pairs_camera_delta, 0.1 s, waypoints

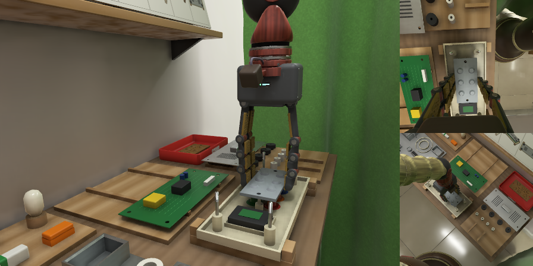R 114 69 475, 4 97 22, 88 7 -47, 55. Camera 1056, -3 -97 -22

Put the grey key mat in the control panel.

position x=+0 y=+3 z=+1 rotation rx=+0.1 ry=-0.4 rz=-0.1 grip=-3
